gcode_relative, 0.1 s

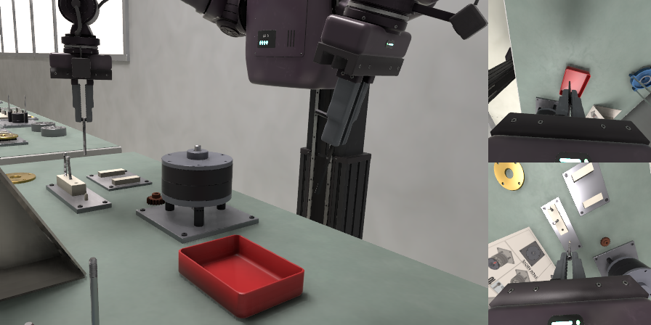R 533 -138 181, 0 0 -100, -93 38 0, 9. L 460 428 222, 4 -26 -97, 99 14 0, 5. Base. Camera 855 725 293, -64 -74 -22, -76 65 4

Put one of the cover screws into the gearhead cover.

T1 G91 G1 X-4.3 Y13.9 Z6.5 A0.0 B0.0 C3.4 S0.0
T2 G91 G1 X0.0 Y0.0 Z0.0 A0.0 B0.0 C0.0 S0.0
